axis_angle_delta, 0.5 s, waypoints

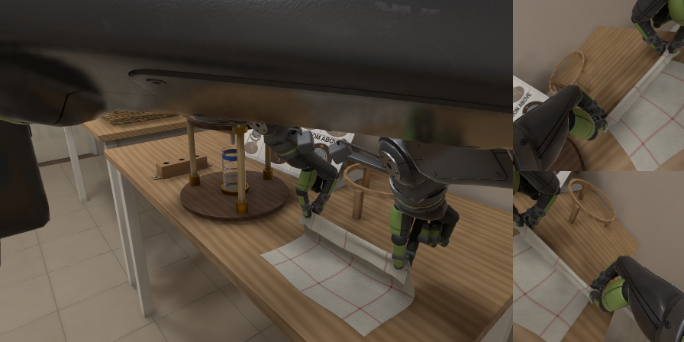R 535 -186 72, -7 -2 -100, 97 24 -7, 0, tips 16 33 123, 24 45 124, 7 44 124, -10 43 56, -22 42 51. L 529 5 71, -6 1 -100, -97 23 6, 0, tips 16 -34 124, 24 -46 124, 5 -44 124, -10 -43 56, -22 -42 51. Base. Camera 100 -415 395, 53 76 -38, 82 -57 -1

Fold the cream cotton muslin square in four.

right position: -2.2 -0.1 -0.9; rotation: -0.27 0.96 0.02 5.6; thumb: 0.1 1.5 -0.5; index: -0.3 -0.6 -0.2; middle: -0.2 -0.6 -0.3; ring: 0.0 0.0 0.0; little: 0.0 0.0 0.0
left position: -2.4 -0.2 -0.7; rotation: 0.21 0.97 -0.08 5.9; thumb: 0.0 -1.5 -0.5; index: -0.3 0.7 -0.3; middle: 0.0 0.5 -0.3; ring: 0.0 0.0 0.0; little: 0.1 0.1 0.0
base: 0.0 0.0 0.0
